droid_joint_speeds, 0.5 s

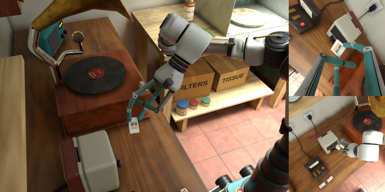R joints 79 46 -41 116 -118 104 -60, 606 -162 207, 61 7 -79, 31 -94 15, 62, tips 0 53 154, 26 14 201, -26 14 201. Torso joints 280. Camera 782 322 794, -27 -68 -68, -93 37 0

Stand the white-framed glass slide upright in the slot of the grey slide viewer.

[0.26, -0.16, -0.37, -0.26, -0.35, -0.18, -0.97, 0.73, 0.000, 0.000, 0.000, 0.000, 0.000, 0.000, 0.000, 0.000, 0.000, 0.000]
